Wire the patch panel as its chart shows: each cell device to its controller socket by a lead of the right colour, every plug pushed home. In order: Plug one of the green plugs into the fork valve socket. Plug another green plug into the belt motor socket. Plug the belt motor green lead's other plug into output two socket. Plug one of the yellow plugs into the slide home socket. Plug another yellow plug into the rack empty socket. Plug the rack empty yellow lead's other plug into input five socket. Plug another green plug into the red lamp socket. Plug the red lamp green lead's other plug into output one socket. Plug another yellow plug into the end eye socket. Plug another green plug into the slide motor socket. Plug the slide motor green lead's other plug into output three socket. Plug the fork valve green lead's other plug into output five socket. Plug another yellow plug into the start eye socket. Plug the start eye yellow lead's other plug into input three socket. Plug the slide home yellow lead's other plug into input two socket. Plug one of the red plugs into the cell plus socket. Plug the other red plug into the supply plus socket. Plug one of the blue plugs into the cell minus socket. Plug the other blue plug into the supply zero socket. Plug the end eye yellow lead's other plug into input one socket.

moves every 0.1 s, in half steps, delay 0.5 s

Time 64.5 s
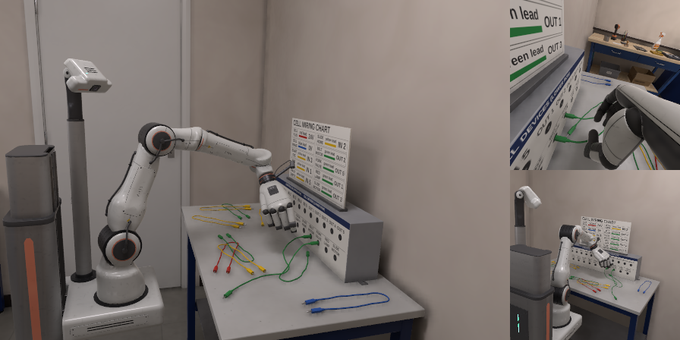C512 R536623562536593502503501400009t524545654i525588657m509562605r486557594l469556584e421542541

R468498461497538499500
R470500461497538499500
R472500461498538501500
R473498462498538501500
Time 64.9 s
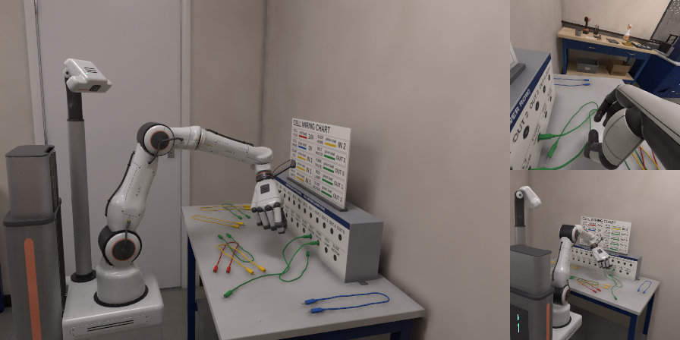C512 R530621553537593494479502402009t524545654i525588657m509562605r486557594l469556584e421542540

R472500465498536501500
R471500463498538501500
R473500462498538501500
R473502462498538501500
